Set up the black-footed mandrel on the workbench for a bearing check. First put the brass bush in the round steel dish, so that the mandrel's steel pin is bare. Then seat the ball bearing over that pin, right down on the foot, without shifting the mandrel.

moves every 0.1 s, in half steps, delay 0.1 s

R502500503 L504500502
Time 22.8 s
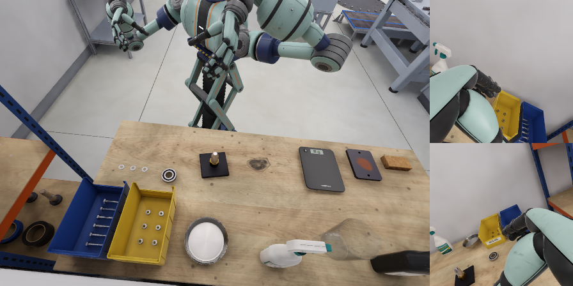C554 R426610456574552458453496412096t515488623i521606624m504606625r487607622e395656541 L493577377421557475462487591096t515512623i521394624m504394625r487393622e597581405

R502492503 L504492502
R502478503e502482493 L504478502e488462501
R504462502e502468493 L505464503e490446500
R504454502e503458495 L505454503e489436499
R504462502e506464498 L505462503e489442496
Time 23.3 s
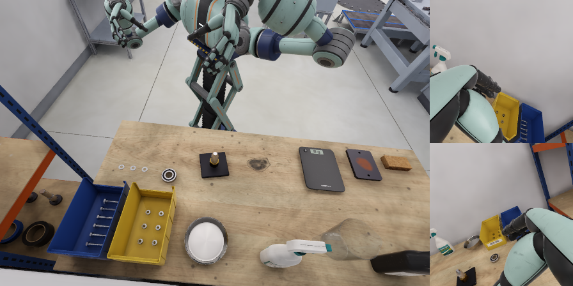C554 R426604456575552458453496412096t515488623i521606624m504606625r487607622e394652540 L493572377421557475462487591096t515512623i521394624m504394625r487393622e597578405

R502476503e504478499 L504476502e489456496
hold
hold
hold
hold
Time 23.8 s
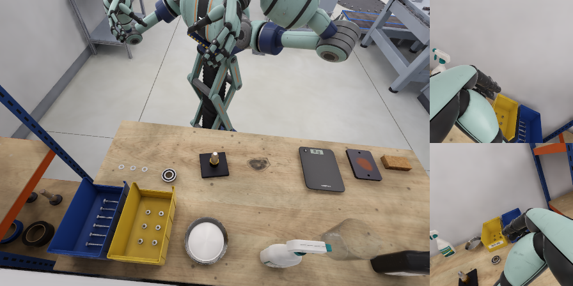C554 R426601456575552458453496412096t515488623i521606624m504606625r487607622e395647541 L493568377421557475462487591096t515512623i521394624m504394625r487393622e597572405

hold
hold
Li498500500m500512501r500507501
Li496500500m500543488r500533498
Li495500500m501558464r502561474
Lm502542455r502553453
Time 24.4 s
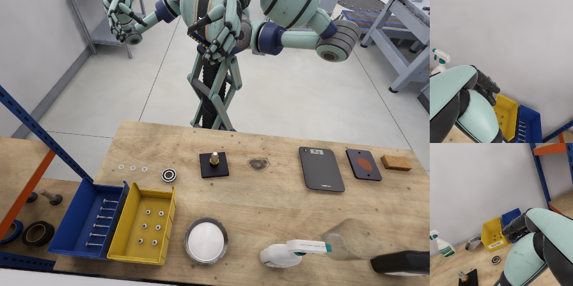C554 R426600456575552458453496412096t515488623i521606624m504606625r487607622e395646541 L493568377421557475462487591086t515512623i518395624m504427619r487418621e597572405

Li498500500m502518467r504527452
Lm501504487r501506475
Lm500501493
Lr500500495
L508510501499502498500t500497501i500503501m500500497
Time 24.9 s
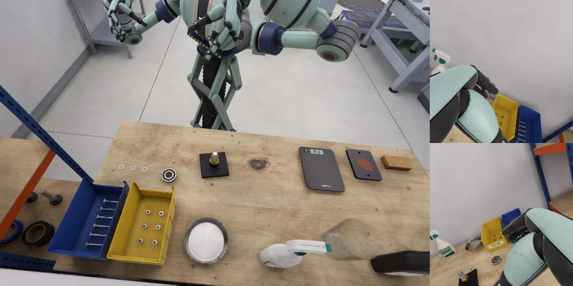C554 R426600456575552458453496412096t515488623i521606624m504606625r487607622e395646541 L493568377421557475462487591072t515512623i515395624m506456576r490460570e597572405

L520534497499504496500t500494502i500506502
L531554491499506496500t500491501i500509501
L537568486498508494500t500490501i500510501
L537574486498508491500t500489500i500510500
L535580483498508491500t500490500i500510500e459642471
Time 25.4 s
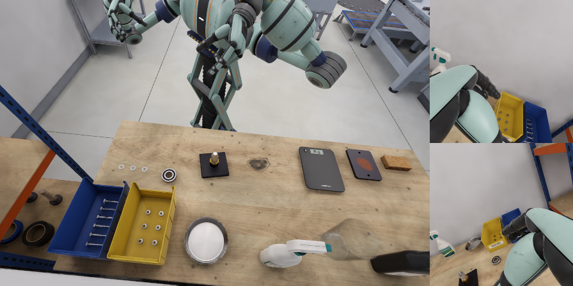C554 R426600456575552458453496412096t515488623i521606624m504606625r487607622e395646541 L498580376423560479467490594054t515501625i515406626m506456575r490460566e596592398

L536582477497510490500t500492500i500503500e468644495
L538590470499510488500t500497500i500503500e486636521
L544592466497510487500t500501500i499500500e500620543
L548594467497510487500t500492500i500511500m500500498r500500499e506612556
L547596473497510487500t500501500i500500499m500500499r501500500e506604566
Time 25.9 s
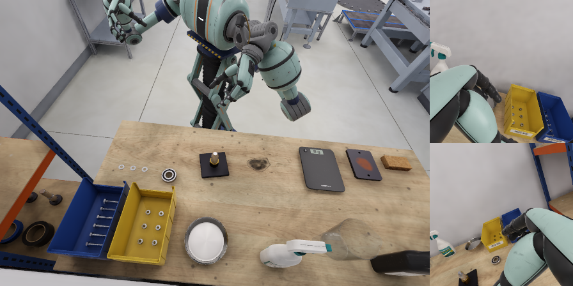C554 R426600456575552458453496412096t515488623i521606624m504606625r487607622e395646541 L507604368427567485475494597043t515493625i515414626m506456574r490460566e588633399

L545598483497510490500t500499500i501502500r500500501e505592575
L544598491497512487500t500502500i500496500m500500501r500500501e510580581
L543602500499512488500t500500499e509568587
L538600506497510490500e509558589
L532606508498508491500e506550592
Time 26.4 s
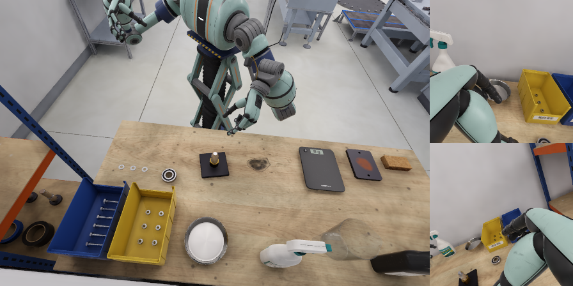C554 R426600456575552458453496412096t515488623i521606624m504606625r487607622e395646541 L518631365433573491486498599040t515491624i515415626m506456574r490460566e590660422

L523606510498506494500e502542587
L516606508499504496500e494534581
L511602504e489530567
L507586499e486520547
L504568499500500500500e483516526
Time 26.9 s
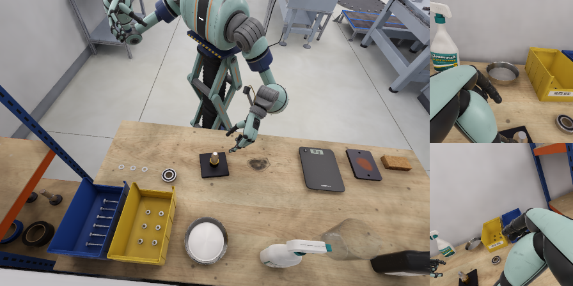C554 R426600456575552458453496412096t515488623i521606624m504606625r487607622e395646541 L522659367436576493490500599040t515491624i515415626m506456574r490460566e591671450

L504540499
hold
L502502503
L502498503
hold
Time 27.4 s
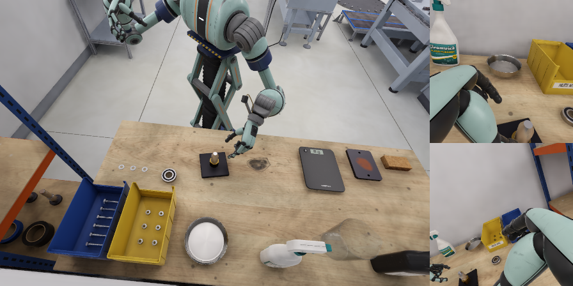C554 R426600456575552458453496412096t515488623i521606624m504606625r487607622e395646541 L522667367436576493490500599040t515491624i515415626m506456574r490460566e589673457

hold
L504498502
L507496502
hold
hold
L501504502t500499501
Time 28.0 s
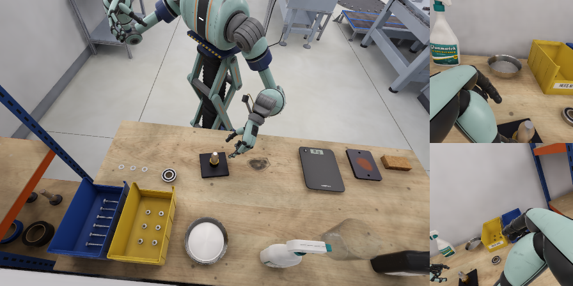C554 R426600456575552458453496412096t515488623i521606624m504606625r487607622e395646541 L523666367436576493490500599040t515491624i515415626m506456574r490460566e590673457

L490526500
L480550498t500494500i500505500m500500499r500500499
L472568497t499500500i500501500m501500500
L468576497t500499500i500502500m500500501
L469568499t500502500i500499500m500500501
